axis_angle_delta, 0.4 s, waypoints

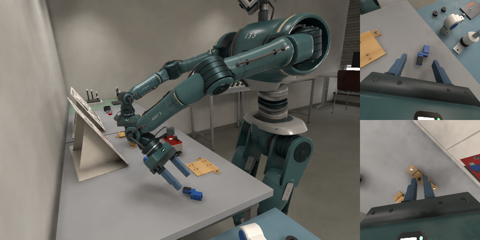R 586 -262 39, 0 0 -100, 92 -39 0, 17. L 448 207 50, -56 42 -71, 60 80 0, 66. Base. Camera 584 782 421, -23 -93 -28, -96 26 -7

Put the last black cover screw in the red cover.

right position: -0.1 0.0 -0.8; rotation: -0.16 -0.99 -0.05 0.1
left position: 0.0 -0.1 0.1; rotation: -0.94 -0.33 -0.11 0.2
base: 0.0 0.0 0.0
